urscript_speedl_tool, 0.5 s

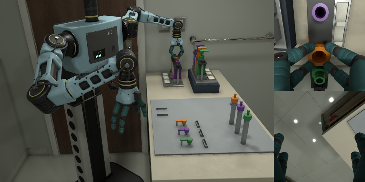R -46 472 765, 0 100 0, 64 0 77, 112, tips 19 -66 131, 19 66 131, -19 66 131, -19 -66 131. L 256 539 1703, 0 100 0, -100 0 1, 14, tips 19 16 130, 19 -14 130, -19 -17 130, -19 15 130. Base. Camera 720, -2 43 90, 100 4 0

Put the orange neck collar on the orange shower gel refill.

speedl(in_tool([0.000, 0.000, 0.000, 0.00, 0.00, 0.00]), a=5) # right
rq_move(0) # right
set_thumb([0.000, 0.000, 0.000]) # right
set_index([0.000, 0.000, 0.000]) # right
set_middle([0.000, 0.000, 0.000]) # right
set_ring([0.000, 0.000, 0.000]) # right
speedl(in_tool([0.000, 0.001, 0.006, 0.00, 0.00, 0.00]), a=5) # left
rq_move(254) # left
set_thumb([0.000, 0.000, 0.000]) # left
set_index([0.000, 0.000, 0.000]) # left
set_middle([0.000, 0.000, 0.000]) # left
set_ring([0.000, 0.000, 0.000]) # left
set_base([0.000, 0.000, 0.000])
